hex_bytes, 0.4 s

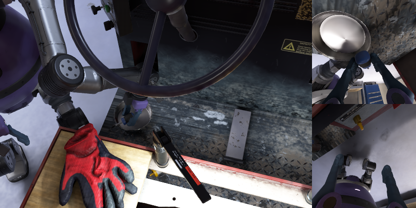R -458 858 429, 0 100 0, -88 0 -48, 100. L -161 1122 679, -36 91 -22, 42 -5 -91, 34. Camera 1217, -5 84 55, 100 5 0

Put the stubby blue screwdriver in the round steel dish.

8007FF8008008008000009C558B6EA9518389C7FEF
